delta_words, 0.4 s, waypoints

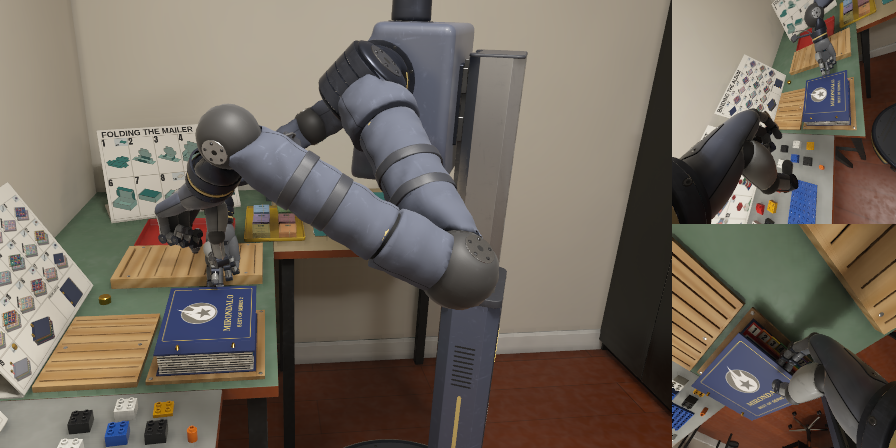R -244 545 1081, 19 41 -89, -10 91 39, 19, tips 16 32 124, 24 66 126, 6 66 125, -10 40 62, -22 40 55. L -178 327 720, 0 100 0, 67 0 -74, 22, tips 16 -21 107, 17 -73 108, 6 -44 74, -10 -40 66, -21 -39 60. Base. Camera 631, 1 35 94, 100 -2 0

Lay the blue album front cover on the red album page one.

R down 7 away 1 tipaway 10 tipleft 1 close 2t500500500i500498499m500497500r500500503l501499503 L right 0 close 1t500500500i500500500m500500500r500500499l500500500 B500500500
